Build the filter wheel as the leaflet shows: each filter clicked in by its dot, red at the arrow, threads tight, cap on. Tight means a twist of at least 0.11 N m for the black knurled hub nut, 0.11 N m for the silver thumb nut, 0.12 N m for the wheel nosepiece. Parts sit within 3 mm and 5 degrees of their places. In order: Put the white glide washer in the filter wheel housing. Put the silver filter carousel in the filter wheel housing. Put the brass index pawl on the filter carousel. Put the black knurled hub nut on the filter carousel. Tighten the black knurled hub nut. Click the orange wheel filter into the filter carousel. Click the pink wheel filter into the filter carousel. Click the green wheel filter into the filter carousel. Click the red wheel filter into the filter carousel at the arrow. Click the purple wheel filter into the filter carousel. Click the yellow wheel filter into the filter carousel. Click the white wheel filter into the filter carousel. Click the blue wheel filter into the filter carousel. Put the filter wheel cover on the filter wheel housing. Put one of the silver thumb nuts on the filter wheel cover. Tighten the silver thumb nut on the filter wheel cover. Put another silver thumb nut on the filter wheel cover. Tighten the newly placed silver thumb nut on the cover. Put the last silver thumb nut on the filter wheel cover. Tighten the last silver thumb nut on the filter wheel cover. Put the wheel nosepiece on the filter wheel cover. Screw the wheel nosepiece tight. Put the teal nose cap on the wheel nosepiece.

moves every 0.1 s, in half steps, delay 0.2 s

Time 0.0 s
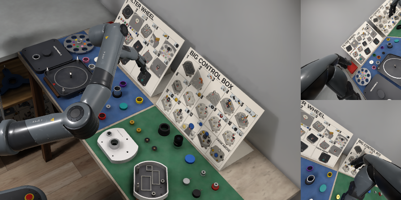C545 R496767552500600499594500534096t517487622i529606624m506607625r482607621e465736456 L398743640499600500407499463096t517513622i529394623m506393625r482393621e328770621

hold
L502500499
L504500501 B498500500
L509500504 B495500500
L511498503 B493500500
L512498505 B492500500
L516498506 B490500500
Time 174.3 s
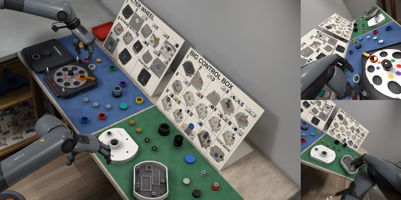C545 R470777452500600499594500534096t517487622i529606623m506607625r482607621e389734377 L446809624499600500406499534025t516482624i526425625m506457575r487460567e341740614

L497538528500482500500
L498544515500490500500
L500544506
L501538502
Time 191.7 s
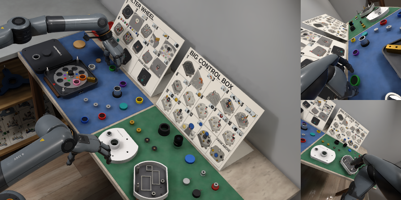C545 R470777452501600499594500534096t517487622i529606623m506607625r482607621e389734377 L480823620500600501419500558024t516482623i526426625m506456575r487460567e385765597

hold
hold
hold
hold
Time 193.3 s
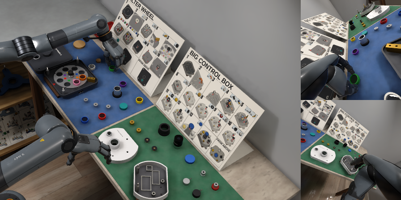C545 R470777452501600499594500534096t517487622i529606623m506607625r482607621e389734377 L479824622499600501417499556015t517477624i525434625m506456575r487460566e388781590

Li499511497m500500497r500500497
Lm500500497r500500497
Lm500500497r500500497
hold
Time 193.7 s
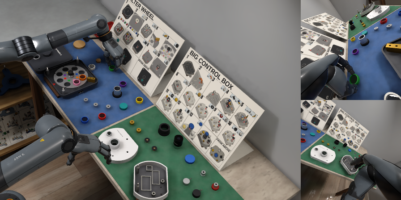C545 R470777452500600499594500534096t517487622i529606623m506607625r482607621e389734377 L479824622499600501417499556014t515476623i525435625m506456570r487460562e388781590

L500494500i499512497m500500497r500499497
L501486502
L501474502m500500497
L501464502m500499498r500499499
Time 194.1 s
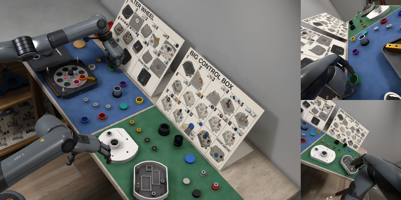C545 R470777452500600499594500534096t517487622i529606623m506607625r482607621e389734377 L479824622499600501417499556014t516476623i525434625m506456567r487459559e388781590

L501452502
L496444499
L484442488500502500500
L470450475500504500500e476540511
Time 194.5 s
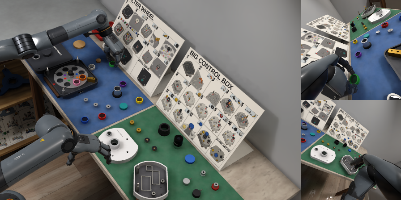C545 R470777452500600499594500534096t517487622i529606623m506607625r482607621e389734377 L479817623499600501417499556014t516476623i525435625m506455564r487458557e388778591

L454470463499506502500e465562510
L444490455499508502500
L437502453498508501500
L435504452498508501500
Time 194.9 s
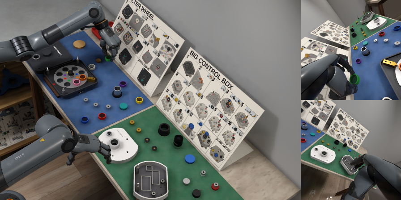C545 R470777452500600499594500534096t517487622i529606623m506607625r482607621e389734377 L473806618499600502418499558014t516476623i525435625m506455564r487458557e383786593

L437504451499508502500
L440500455499508502500e452542505
L441500454498508501500e441528519
L440502450498508501500e431518528
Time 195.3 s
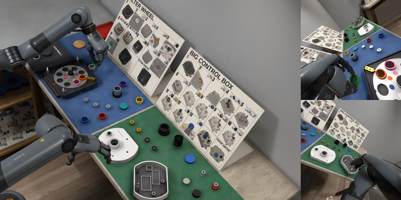C545 R470777452500600499594500534096t517487622i529606623m506607625r482607621e389734377 L459807608500600502422498562014t516476623i525435625m506455564r487458557e372800594

L437502447499508502500e428510531
L435500447499508502500e434512523
L438502451498506501500e442514514
L446504455496506501500e444506516
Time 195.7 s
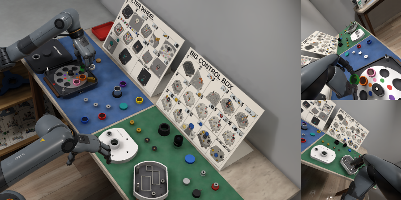C545 R470777452500600499594500534096t517487622i529606623m506607625r482607621e389734377 L447806597500600502425498566014t516476623i525435625m506455564r487458557e358805599

L454512463497506503500e451504512
L465520472499506502500
L481526483
L491532490t504487497m500500499r500499499
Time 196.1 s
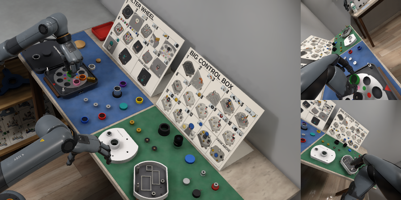C545 R470777451500600499594500534096t517487622i529606623m506607625r482607621e389734377 L435807588499600502428498569014t516476623i525435625m506455564r487458557e346807602

L497530497
L498524501
L500516500
L500512500
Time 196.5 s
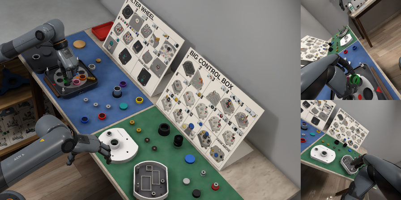C545 R470777452500600499594500534096t517487622i529606623m506607625r482607621e389734377 L432813585499600502429498570014t516475623i525434625m506455563r486457556e341810601

hold
hold
hold
L498500501
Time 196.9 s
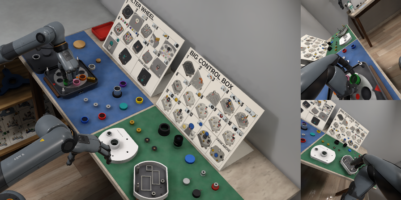C545 R470777452501600499594500534096t517487622i529606623m506607625r482607621e389734377 L432816585499600502429498570014t517475623i525434625m506455563r486457556e340811600

L500502500
L499504498
L499504498t502488498
L500504500
L500504500
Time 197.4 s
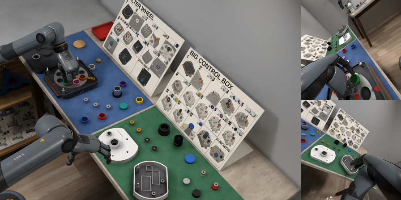C545 R470777452501600499594500534096t517487622i529606623m506607625r482607621e389734377 L432817585499600502429498570014t517475623i525434625m506455563r486457556e340811600

hold
L500502500
L500502500
L500504500
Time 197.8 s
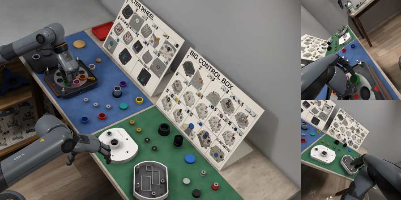C545 R470777452501600499594500534096t517487622i529606623m506607625r482607621e389734377 L432818585499600502429498570014t516476624i525434625m506455563r486457556e340811600

hold
L500502500
L499504498
hold
L500500500
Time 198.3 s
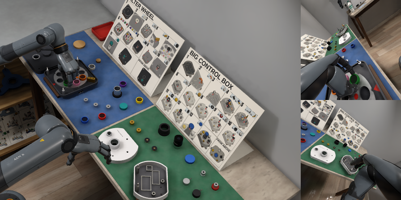C545 R470777452501600499594500534096t517487622i529606623m506607625r482607621e389734377 L432818585499600502429498570014t516476624i525434625m506455563r486457556e340811600

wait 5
Lt503489498i499511497
Lt501495499i499505499
Lt500501500i500499500
hold
Lt500502500i500498500
Lt500502500i500498500
Lt500504500i500496500
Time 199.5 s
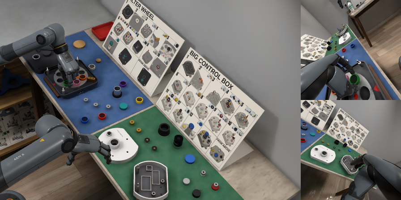C545 R470777452501600499594500534096t517487622i529606623m506607625r482607621e389734377 L432818585499600502429498570018t516478624i525432625m506455563r486457556e340811600

Li501493500m500501505r500502504
Lt501502500i501493499m500502507r500503506
Lt501500500i500497500m500501508r500502508
Li500501500m500500506
Lm500499504r500500504
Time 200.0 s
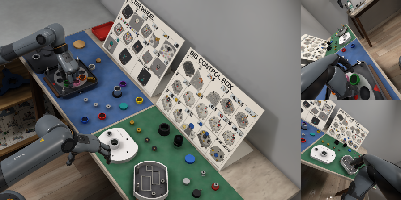C545 R470777452501600499594500534096t517487622i529606623m506607625r482607621e389734377 L432818585499600502429498570023t516481624i526425625m506457569r487460561e340811600

Lm500499503
Lm500500502
Lr500500501
hold
L500494500
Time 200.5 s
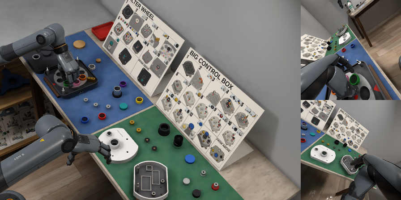C545 R470777452501600499594500534096t517487622i529606623m506607625r482607621e389734377 L432818585499600502429498570023t517481624i526427625m506456575r487460566e340811600

L502488499
L502478499
L500468500
L506460492500504500500
L519458480500508500500
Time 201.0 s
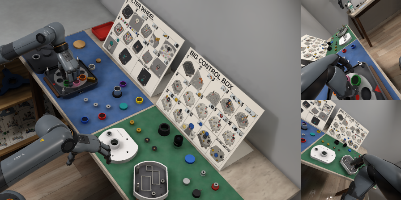C545 R470777452501600499594500534096t517487622i529606623m506607625r482607621e389734377 L432816585499600502429498570023t517481624i526427625m506456575r487460567e341811600

L538472464500516500500
L554492448500522500500t500501500i500499500
L562500439500524500500
L563500437499524498500
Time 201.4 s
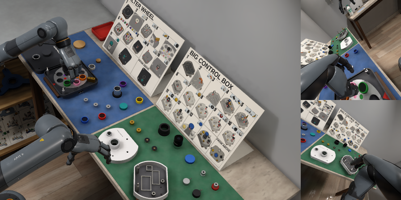C545 R470777452501600499594500534096t517487622i529606623m506607625r482607621e389734377 L436808581499600502434498575022t517481624i526427625m506456575r487460567e349807601

L562502439499524498500
L562504439499526498500
L562506441500526500500
L561506443500524500500
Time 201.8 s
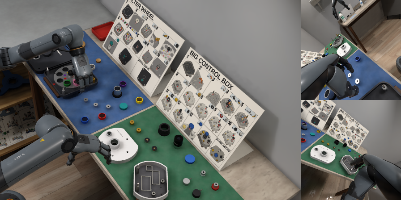C545 R470777451501600499594500534096t517487622i529606623m506607625r482607621e389734377 L450808567499600502449498586024t517481624i526426625m506456575r487460567e364803597

L557508445499522498500
L553508444499522498500
L548510449499522498500
L544514457499520498500
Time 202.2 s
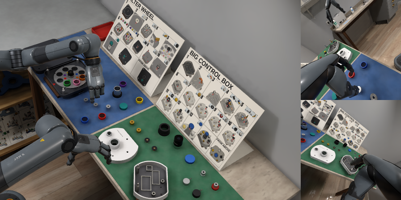C545 R470777451501600499594500534096t517487622i529606623m506607625r482607621e389734377 L464810555499600502466498594024t517481624i526426625m506456575r487460567e379798589

L533526470499512498500
L520538482499506498500
L509542493
L501538498500502500500
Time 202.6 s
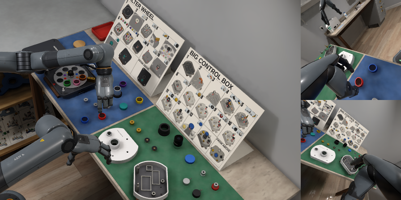C545 R470777451501600499594500534096t517487622i529606623m506607625r482607621e389734377 L473813546500600502479498598024t517481624i526426625m506456575r487460567e389793581

L500532500
L500526500
L498518501
L498512499
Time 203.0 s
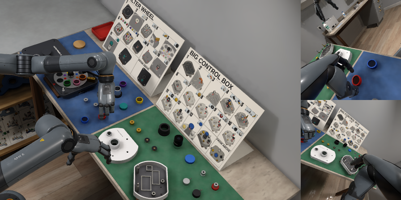C545 R470777452501600499594500534096t517487622i529606623m506607625r482607621e389734377 L474822545500600501481499598024t517481624i526426625m506456575r487460567e389795579

hold
hold
hold
hold
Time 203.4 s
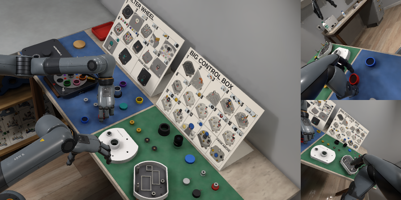C545 R470777452501600499594500534096t517487622i529606623m506607625r482607621e389734377 L474825544500600501481499598024t517481624i526426625m506456575r487460567e388796579

L501498502t500497500i500503500
Lt500495500i499506500
Lt500495500
Lt500496500i499506500
Lt500496500i499505500
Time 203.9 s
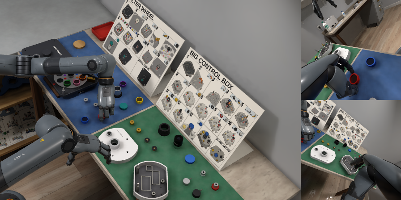C545 R470777452501600499594500534096t517487622i529606623m506607625r482607621e389734377 L474825545500600501481499598018t517478624i526430625m506456575r487460567e388796579

Lt500499500i500502500
Lt501495499i500506498m500500499r500500499
Lt501491498i499510497m500500497r500500497
Lt501488497i499512496
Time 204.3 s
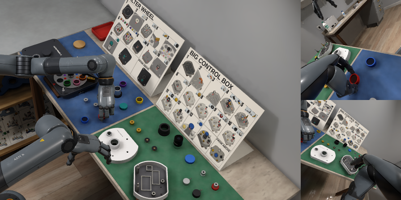C545 R470777451501600499594500534096t517487622i529606623m506607625r482607621e389734377 L474824544500600501481499598016t516476624i525433626m506456575r487460567e388796579

Li499511497m500500497r500500497
Lt502488498i499512497m500500497r500500497
Lm500500497r500500497
Lm500500497r500500497
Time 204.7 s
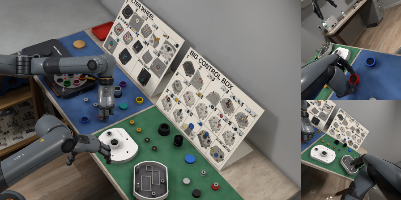C545 R470777452500600499594500534096t517487622i529606623m506607625r482607621e389734377 L474825545500600501481499598014t515475623i525434625m506456571r487460563e388796579

L498498501
L498492501t503488497m500500497r500499497
L498486499
L498474499m500500497
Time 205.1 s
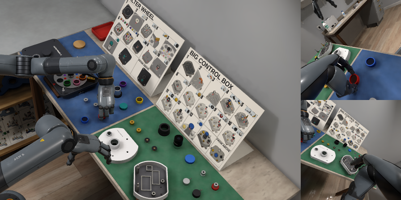C545 R470777452500600499594500534096t517487622i529606623m506607625r482607621e389734377 L474824545500600501481499598014t515475624i525434625m506456568r487460560e388796579

L498464501r500499499
L500452500
L500444500m500499498r500499499
L485442513
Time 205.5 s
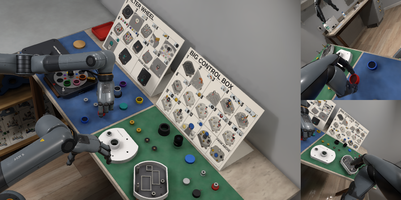C545 R470777452500600499594500534096t517487622i529606623m506607625r482607621e389734377 L474818544500600501481499598014t516475623i525434625m506456565r487458557e389795580

L468446526500502500500
L455466540500504500500
L447486548500504500500
L444500553500504500500e454508550
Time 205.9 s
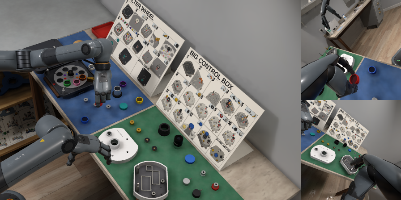C545 R470777451500600499594500534096t517487622i529606623m506607625r482607621e389734377 L469806548501600502482498598014t516475623i525434625m506455563r486458557e389792583

L442504554501506502500e447500556
L440504552e443492557
L438502553499504502500e440492552
L440502552498506501500e443498541
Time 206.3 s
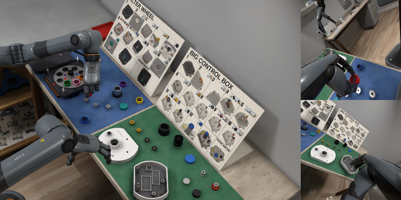C545 R470777452500600499594500534096t517487622i529606623m506607625r482607621e389735377 L457806559501600502485498599011t516473623i525436625m506455563r486458557e379793593

L444502553e444492538
L444498553501504502500e443480541
L442494552501506502500e443482535
L439498550e442486531
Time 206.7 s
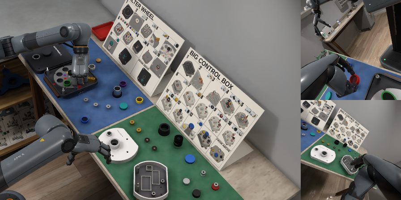C545 R470777452500600499594500534096t517487622i529606623m506607625r482607621e389734377 L444806571501600502488498599011t516473623i525436625m506455563r486458557e366792603

L440500552499504502500e434476533
L443502549499506502500e439476527
L450504545e449484516
L463514537500504500500
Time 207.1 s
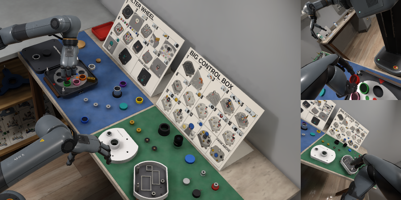C545 R470777452500600499594500534096t517487622i529606623m506607625r482607621e389735377 L431806582501600502492498600012t516474623i525436625m506455563r486458557e352788611

L473522528
L482530517
L494532510
L499530504
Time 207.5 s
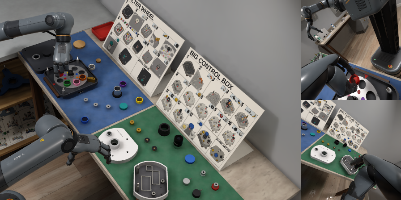C545 R470777452501600499594500534096t517487622i529606623m506607625r482607621e389734377 L423809589501600501494499600012t516474623i525436625m506455563r486458557e342786613

L501524502
L500518500
L500510500
L500504500
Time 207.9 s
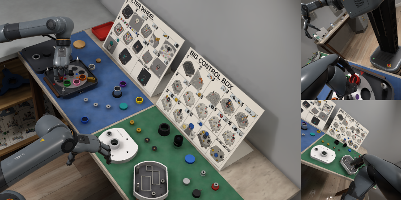C545 R470777452500600499594500534096t517487622i529606623m506607625r482607621e389734377 L423815590500600501494499600012t516474623i525436625m506455563r486458557e340788613

hold
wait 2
L499500498
L500502494
L500504492
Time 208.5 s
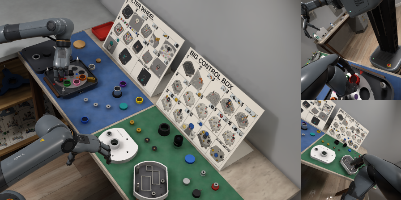C545 R470777452501600499594500534096t517487622i529606623m506607625r482607621e389734377 L423816590501600501494499600012t516474623i525436625m506455563r486458557e340789612

L501504496
L500504500
L500504500
L500504500
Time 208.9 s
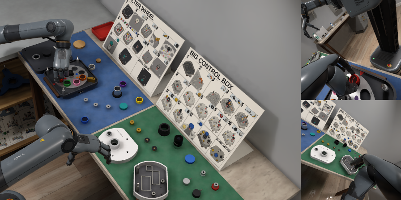C545 R470777452501600499594500534096t517487622i529606623m506607625r482607621e389734377 L423817589501600502494498600012t516474623i525436625m506455563r486458557e340789612

hold
L500504500
hold
L500506500
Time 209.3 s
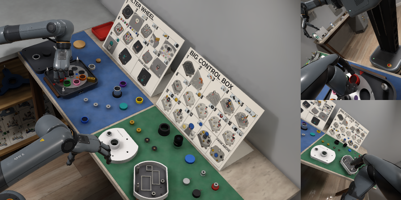C545 R470777452501600499594500534096t517487622i529606623m506607625r482607621e389734377 L423818589501600502494499600012t516474623i525436625m506455563r486458557e340789612

hold
L500500500
hold
Lt503489498i499510497
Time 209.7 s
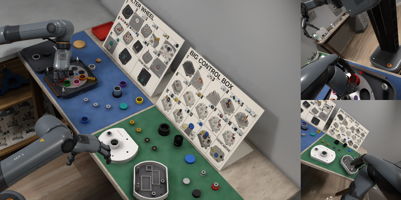C545 R470777451501600499594500534096t517487622i529606623m506607625r482607621e389734377 L423818589501600501494499600011t516473623i525437625m506455563r486458557e340790612

hold
hold
hold
L499498502
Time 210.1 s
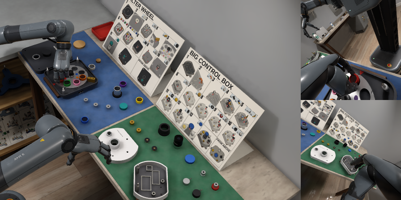C545 R470777452500600499594500534096t517487622i529606623m506607625r482607621e389734377 L423818589501600501494499600010t517472623i525437625m506455563r486458557e340790612

Lt501491498i499510497
L499498504t501492498i499509497
L499498504
Li499508498
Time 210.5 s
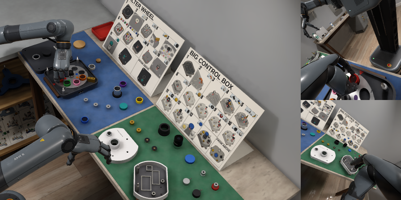C545 R470777452501600499594500534096t517487622i529606623m506607625r482607621e389734377 L423818589501600502494499600010t516473623i525437625m506455563r486458557e340789612

Lt502492499
Li499507498
L498500501
Lt502494499i500506498m500500501
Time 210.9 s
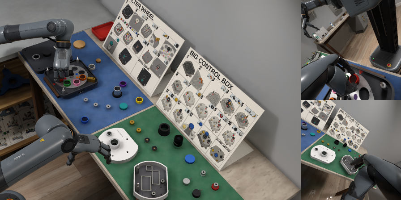C545 R470777452501600499594500534096t517487622i529606623m506607625r482607621e389734377 L423817590501600502494499600011t516473623i525437625m506455563r486458557e340789612

Lt502496499i500504499m500500502r500500501
Lt502497499i500503499m500501503r500501502
L500502500t501497499m500501504r500501503
L500504500t500494499i499505499
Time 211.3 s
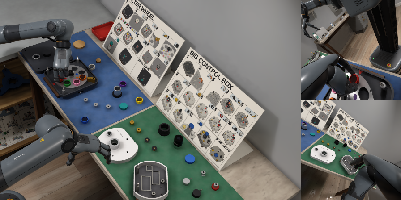C545 R470777452501600499594500534096t517487622i529606623m506607625r482607621e389734377 L423817590501600502494499600012t517474624i525436625m506455564r486458557e340789612

L499506498t500492498i499507498m500499500
L500504500m500499498r500499499
L500504500t501492499i499508498m500500497r500499498
L500504500t502492499m500500498r500499498
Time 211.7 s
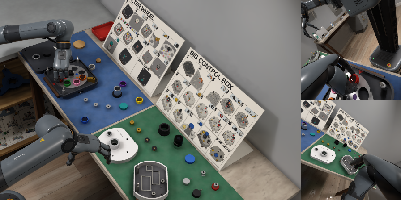C545 R470777452501600499594500534096t517487622i529606623m506607625r482607621e389734377 L423818589501600502494499600011t516473623i525436625m506456567r487459560e340789612

L500506500m500500498
hold
L500500500t502499500i500501500m500500501
Lm500501504r500501503
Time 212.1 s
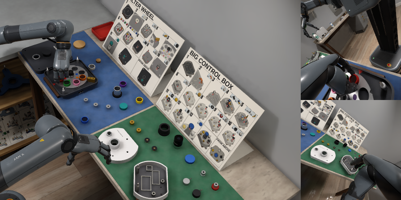C545 R470777451501600499594500534096t517487622i529606623m506607625r482607621e389734377 L423818589501600501494499600011t516474624i525437625m506455564r486457557e340790612

Lm500501506r500502505
Lm500500505r500502505
hold
Lt500497499m500500503r500500502
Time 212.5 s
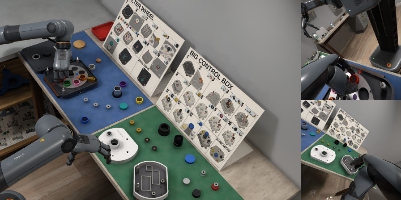C545 R470777452500600499594500534096t517487622i529606623m506607625r482607621e389734377 L423818590501600501494499600012t517475624i525436625m506457569r487459561e340790612

Lt500498500i500501500m500500501r500500501
Lt500499500i500501500m500500499r500500499
Lt500501500i500499500
Lt500502500i500498500
Lt500502500i500497500
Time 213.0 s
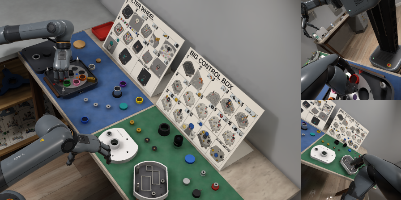C545 R470777452501600499594500534096t517487622i529606623m506607625r482607621e389734377 L423818589501600501494499600013t517475624i525436625m506456571r487460563e340790612

Lt500503500i500496500
Lt501505500i501491500m500500501r500500501
Lt500503500i501491500m500500503r500500503
Li501493500m500500504r500500503
